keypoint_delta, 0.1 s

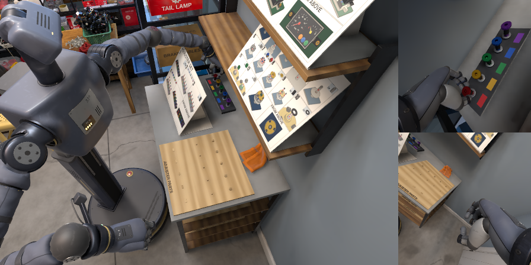R -177 730 164, 0 100 1, 93 0 38, 11, tips 17 28 107, 17 66 108, 6 43 74, -10 40 66, -21 39 60. L 93 1016 1171, -14 99 2, -98 -14 16, 19, tips 15 -30 124, 24 -65 125, 6 -64 124, -10 -43 56, -22 -41 51. Base. Camera 1082, -1 81 58, 100 1 0

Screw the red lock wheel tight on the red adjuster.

R500500500496500498504500502t500500500i500500500m500500499r500500500l500500499 L500497503503501489496500501t500501500i500499500m500499500r500500500l500500500 B500500500
